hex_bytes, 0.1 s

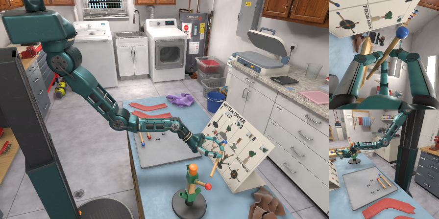R 255 644 678, 83 6 -55, -13 -95 -29, 20, tips 0 -12 153, 18 11 152, -18 11 154. Base. Camera 834, 0 52 85, 100 -1 0

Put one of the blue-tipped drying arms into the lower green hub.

7C682A8447FC75C8AAF7B800800800800800800800800800800800800
